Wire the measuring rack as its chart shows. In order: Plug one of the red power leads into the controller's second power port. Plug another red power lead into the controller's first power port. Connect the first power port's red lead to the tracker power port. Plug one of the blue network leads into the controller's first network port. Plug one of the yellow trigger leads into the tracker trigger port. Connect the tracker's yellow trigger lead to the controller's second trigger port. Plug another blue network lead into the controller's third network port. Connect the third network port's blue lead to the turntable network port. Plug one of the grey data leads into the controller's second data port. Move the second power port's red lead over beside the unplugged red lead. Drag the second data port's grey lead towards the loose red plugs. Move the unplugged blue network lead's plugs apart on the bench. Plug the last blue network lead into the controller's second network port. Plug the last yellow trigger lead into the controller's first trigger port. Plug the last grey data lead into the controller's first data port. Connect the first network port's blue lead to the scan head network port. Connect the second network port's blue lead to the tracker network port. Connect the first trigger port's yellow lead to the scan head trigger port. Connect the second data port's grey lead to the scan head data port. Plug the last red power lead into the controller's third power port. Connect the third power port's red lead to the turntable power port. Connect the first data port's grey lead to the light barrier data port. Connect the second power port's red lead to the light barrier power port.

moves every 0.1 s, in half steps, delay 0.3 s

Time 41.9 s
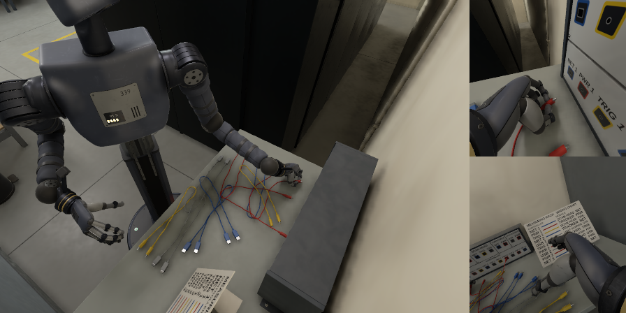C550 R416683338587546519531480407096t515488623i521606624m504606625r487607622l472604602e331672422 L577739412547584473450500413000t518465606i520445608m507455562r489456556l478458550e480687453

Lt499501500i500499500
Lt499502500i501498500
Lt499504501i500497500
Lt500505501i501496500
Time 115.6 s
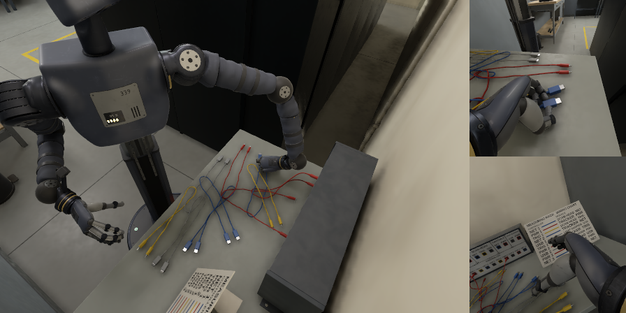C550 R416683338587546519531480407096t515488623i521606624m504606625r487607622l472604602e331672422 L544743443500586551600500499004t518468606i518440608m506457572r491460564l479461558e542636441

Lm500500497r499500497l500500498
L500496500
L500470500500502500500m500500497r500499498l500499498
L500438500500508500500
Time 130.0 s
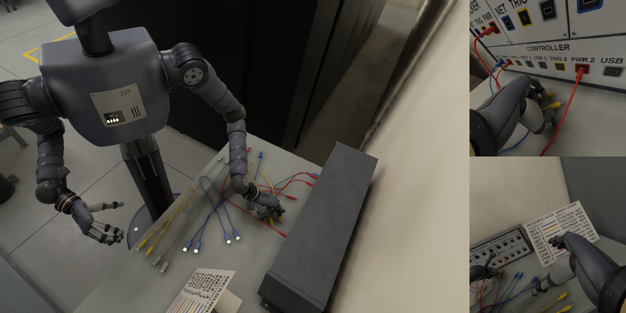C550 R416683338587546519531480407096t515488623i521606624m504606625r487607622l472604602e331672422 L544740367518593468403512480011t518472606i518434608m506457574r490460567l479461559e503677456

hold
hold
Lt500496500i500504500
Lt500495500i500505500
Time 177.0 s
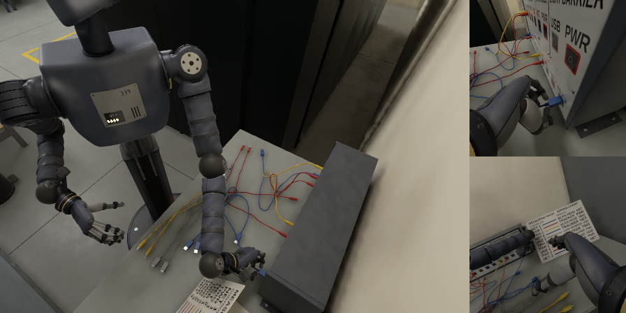C550 R416683338587546519531480407096t515488623i521606624m504606625r487607622l472604602e331672422 L527730314546584471446501416007t512469607i518437609m507455562r490458556l478458551e485672383

L491480508t502500500m500500505r500501503l501502505
L483460520500502500500r500500502
L494464548500510500500r500500502
L513484581501520502500r500500502l500500502
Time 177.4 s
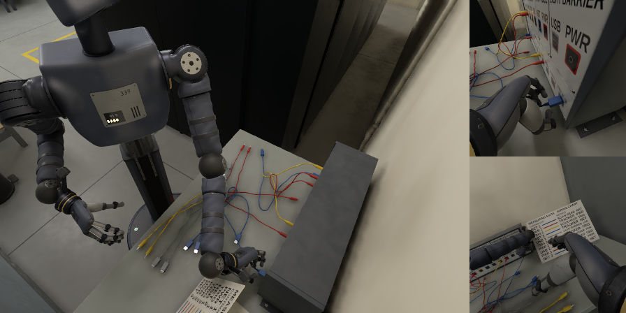C550 R416683338587546519531480407096t515488623i521606624m504606625r487607622l472604602e331672422 L527730314546584471446500416015t516474607i518432608m507457571r490460562l478460555e485672383

L521508600501532502500r500500502
L519522605503540501500e536536652
L507522599503544501500e533518649
L494514587500544500500e537498639
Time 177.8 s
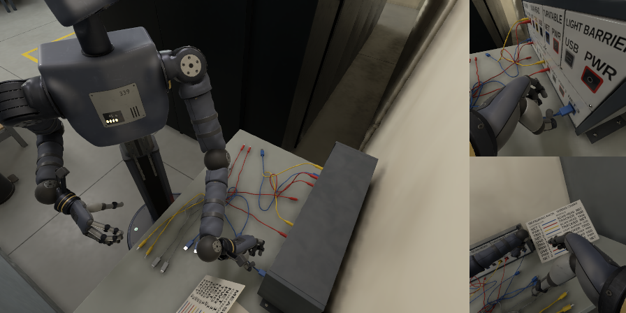C550 R416683338587546519531480407096t515488623i521606624m504606625r487607622l472604602e331672422 L525724321544584469442500418015t516474607i518432608m507457574r490460564l479461559e490680398

L484508565500538500500e535488609
L485504546500528500500
L490502524500516500500
hold
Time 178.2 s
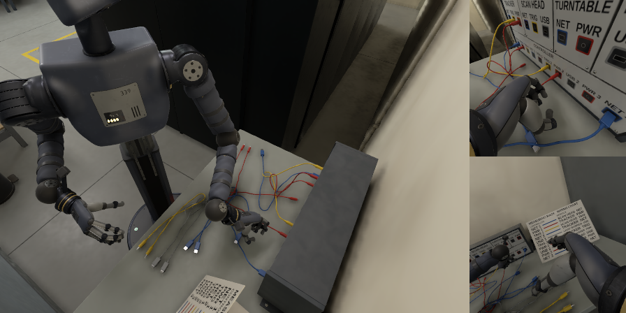C550 R416683338587546519531480407096t515488623i521606624m504606625r487607622l472604602e331671422 L527728344530585457418500442015t517474607i518432608m507457574r490460566l478461560e498684430

hold
hold
B500500499
B500500491
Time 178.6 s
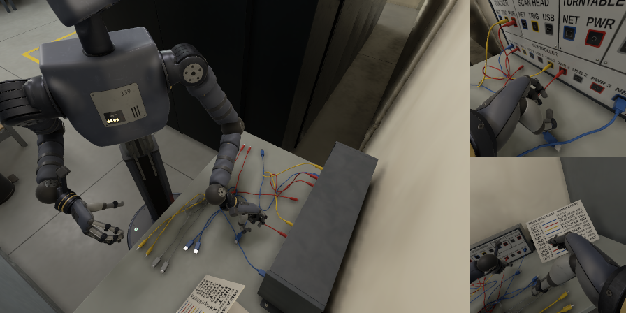C550 R416683338587546519531480407096t515488623i521606624m504606625r487607622l472604602e331672422 L525728351524585453411500454015t517474607i518432608m507457574r490460566l478461560e502682440

B500500474
L499500498 B500500456
R497500499 B500500445
L496498497 B500500442
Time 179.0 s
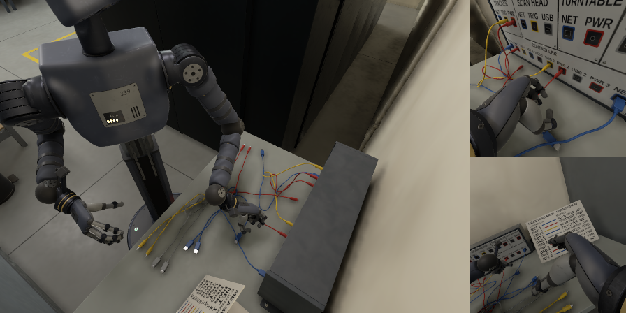C550 R416683338587546518530480407096t515488623i521606624m504606625r487607622l472604602e331672423 L524728349524585453411500455015t517474607i518432608m507457574r490460566l478461560e502682439

R497500499 B500500446
B500500458
B500500477
hold
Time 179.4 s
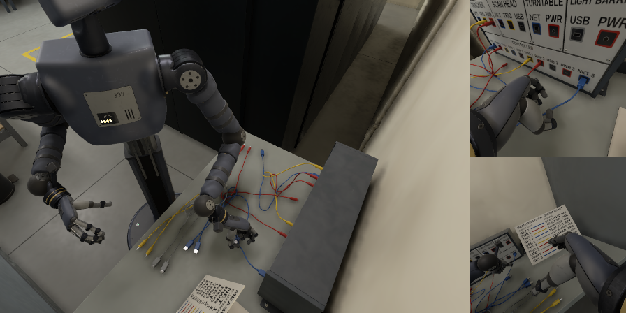C550 R403683338589546505516480403096t515488623i521606624m504606625r487607622l472604602e332672434 L512728332517585450405500469015t517474607i518432608m507457574r490460566l478461560e503682425

R503500500 L504502502
hold
hold
hold
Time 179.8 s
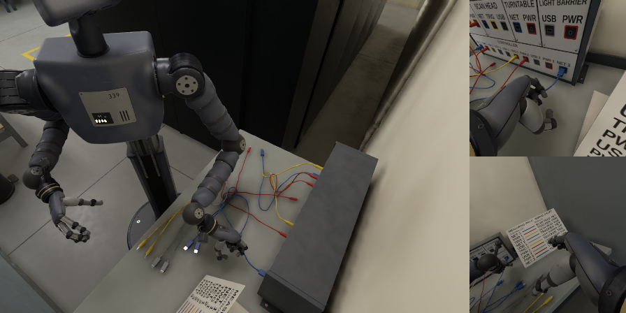C550 R396683338589546498508480402096t515488623i521606624m504606625r487607622l472604602e333672440 L504728324513585449403500477015t517474607i518432608m507457574r490460566l478461560e503682416

hold
L508502527500512500500
L518506554500524500500
L527510580503534500500
